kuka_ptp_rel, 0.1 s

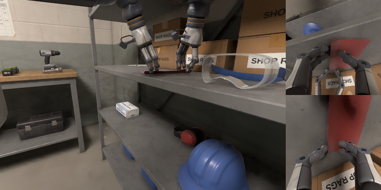R joints 32 94 212 15 -85 -65, 652 -468 979, 27 15 -95, 80 52 30, 26, tips 0 -22 145, 12 21 146, -12 21 146. L joints -43 93 223 1 -70 -110, 586 -342 980, 28 -28 -92, 88 46 13, 26, tips 0 22 146, 12 -21 146, -12 -21 146. Torso joints 660. Camera 40 -444 1018, 94 24 -26, 24 -97 -1

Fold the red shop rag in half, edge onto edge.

R: PTP_REL {A1 0.48, A2 0.78, A3 -3.1, A4 -0.61, A5 -1.09, A6 -0.04}
R: GRIP(26.0)
L: PTP_REL {A1 -0.43, A2 0.69, A3 -0.2, A4 0.62, A5 -1.09, A6 0.29}
